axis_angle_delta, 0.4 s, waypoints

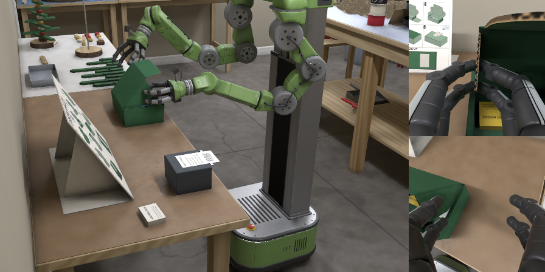R 600 -220 995, 64 33 -69, 37 -92 -9, 94, tips 19 -55 147, 18 55 147, -18 55 147, -18 -55 147. L 602 86 955, 100 -5 -7, -5 -100 1, 0, tips 19 6 145, 18 -6 145, -18 -7 145, -18 5 145. Base. Camera 1068 1708 1574, -36 -83 -42, -92 40 1

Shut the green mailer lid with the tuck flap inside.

right position: 2.3 0.3 -0.3; rotation: 0.87 0.29 0.39 17.1; gripper: 10.3; thumb: 0.0 -0.4 0.0; index: 0.0 0.3 0.0; middle: 0.0 0.3 0.0; ring: 0.0 -0.3 0.0
left position: 0.0 0.0 -0.1; rotation: 0.74 -0.59 -0.32 0.3; thumb: 0.0 -2.5 -1.6; index: 0.0 4.0 -3.2; middle: 0.0 3.8 -2.8; ring: 0.0 -3.6 -2.7
base: 0.0 0.0 0.0
